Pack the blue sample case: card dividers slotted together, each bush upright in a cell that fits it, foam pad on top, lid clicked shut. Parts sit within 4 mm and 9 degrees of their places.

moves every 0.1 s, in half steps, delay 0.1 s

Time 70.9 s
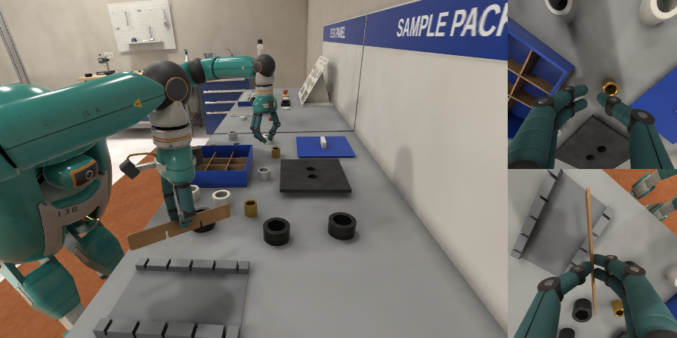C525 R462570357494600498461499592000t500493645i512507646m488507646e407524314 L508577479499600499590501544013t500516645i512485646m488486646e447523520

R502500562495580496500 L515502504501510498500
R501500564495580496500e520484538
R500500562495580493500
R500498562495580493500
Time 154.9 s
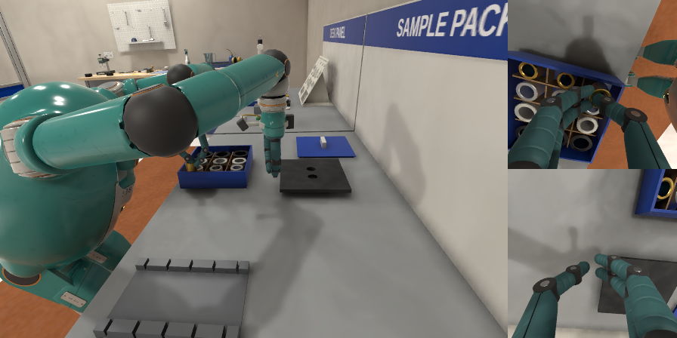C525 R508570402500600500496500600007t500487645i512511647m488511647e467520340 L451578435500600500401500488000t500507645i512495646m488494646e453526509

R500500500500502500500 L497522500502500494500
L494514500505500488500
L490514499504500485500
L490514499504500485500
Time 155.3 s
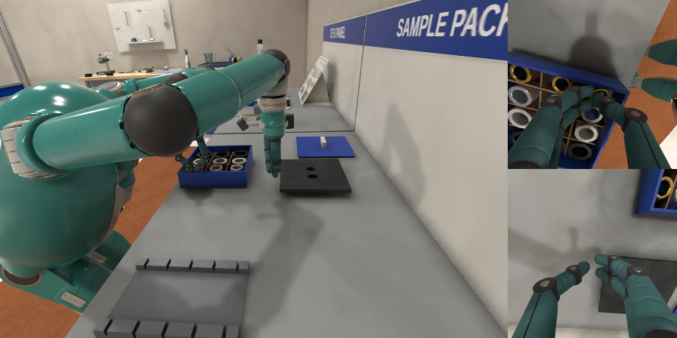C525 R508570402500600500496500600007t500487645i512511647m488511647e467521340 L450582435506600502401506488000t500507645i512495646m488494646e454527508

L494510500503500490500
L497506500502500494500
hold
L499500502
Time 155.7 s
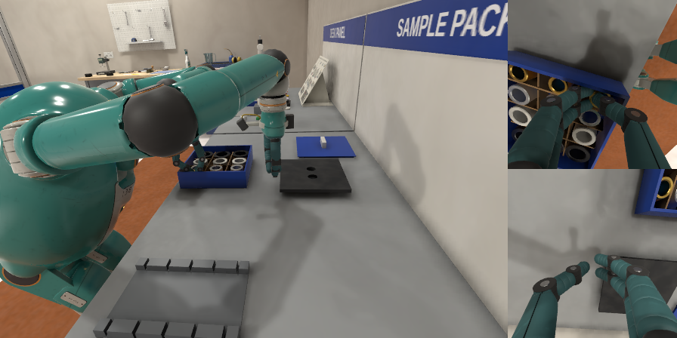C525 R508570402500600500496500600007t500487645i512511647m488511647e467521340 L449585435513599504402513488000t500507645i512495646m488495646e454526506

hold
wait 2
L498498499
L496498499
hold
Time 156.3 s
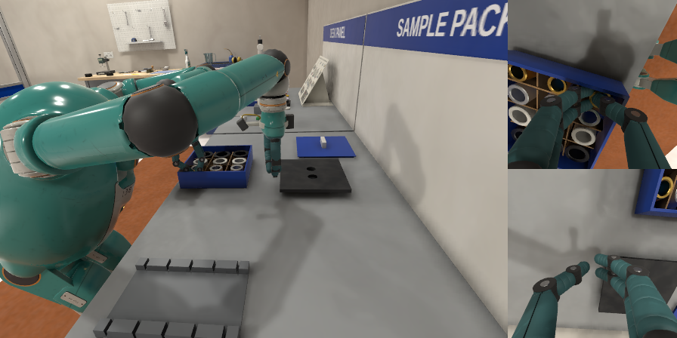C525 R508570401500600500496500600007t500487645i512511647m488511647e467521340 L449585435513599504402513488000t500507645i512495646m488495646e454526506

hold
L500500500
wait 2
L500500500t500488494i500510496m500509496
Lt500499500i500501500m500501500
Lt500501500i500499500m500499500
